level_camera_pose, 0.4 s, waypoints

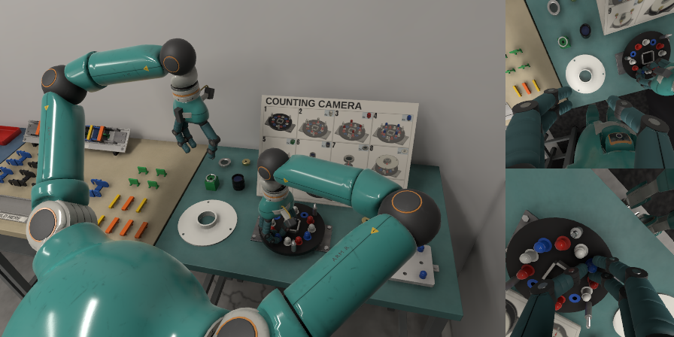R -2 742 600, 0 100 0, -89 0 -46, 3, tips 0 -11 145, 12 12 147, -12 5 146. L -178 528 702, 0 100 0, 82 0 -57, 52, tips 0 35 146, 12 -34 147, -12 -34 147. Base. Camera 789, -6 65 76, 100 9 0
R499685400500600500411500454003t500500500i500500500m500500500 L455632426500600500582500443052t500500500i500500500m500500500 B500500500

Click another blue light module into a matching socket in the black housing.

R499683400500600500417500445012t500496500i500505500m500505500 L455632426500600500582500443051 B500501500
